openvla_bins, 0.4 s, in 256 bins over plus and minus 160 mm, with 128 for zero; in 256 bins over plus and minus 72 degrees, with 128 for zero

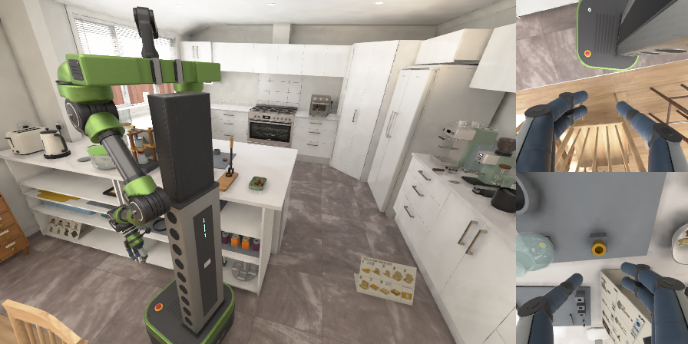R -531 -260 1896, -29 85 44, -16 41 -90, 54, tips 0 -36 146, 12 35 147, -12 35 147. L -561 409 1017, -4 90 43, 86 25 -44, 40, tips 0 29 145, 12 -28 146, -12 -28 146. Base. Camera 1675, 4 -90 -44

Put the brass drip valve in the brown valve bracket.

128 142 136 129 129 129 110 128 128 128 128 128 128 128 128 128 128 128 128 128 128 128 81 128 128 128 128 128 128 128 128 128 128 128 128
